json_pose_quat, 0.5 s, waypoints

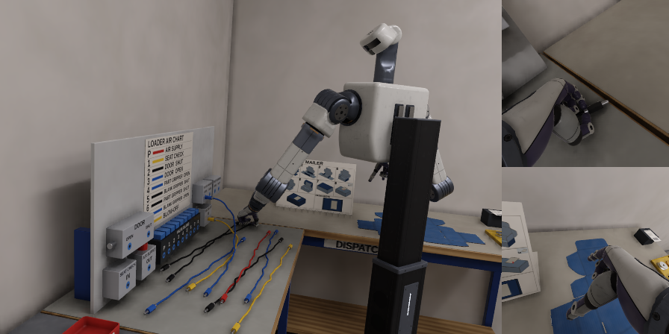R 391 -460 228, 36 4 -93, 10 -99 0, 72, tips 15 -12 123, 15 105 124, 6 43 74, -10 40 66, -22 39 60. L 571 178 -4, 11 -33 -94, -95 -32 0, 1, tips 18 -35 106, 19 -57 108, 6 -43 74, -10 -40 66, -21 -39 60. Base. Camera -927 1199 574, 82 -55 -16, -54 -84 7
{"right": {"position": [0.391, -0.460, 0.228], "rotation": [0.011, -0.982, -0.051, -0.182], "gripper": 0.072, "thumb": [0.015, -0.012, 0.123], "index": [0.015, 0.105, 0.124], "middle": [0.006, 0.043, 0.074], "ring": [-0.010, 0.040, 0.066], "little": [-0.022, 0.039, 0.060]}, "left": {"position": [0.571, 0.178, -0.004], "rotation": [0.105, 0.800, -0.573, 0.146], "gripper": 0.001, "thumb": [0.018, -0.035, 0.106], "index": [0.019, -0.057, 0.108], "middle": [0.006, -0.043, 0.074], "ring": [-0.010, -0.040, 0.066], "little": [-0.021, -0.039, 0.060]}, "base": [0.000, 0.000, 0.000]}

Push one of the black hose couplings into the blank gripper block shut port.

{"right": {"index": [0.015, 0.106, 0.124]}, "left": {"position": [0.570, 0.178, -0.001], "thumb": [0.017, -0.032, 0.106], "index": [0.020, -0.049, 0.107]}}
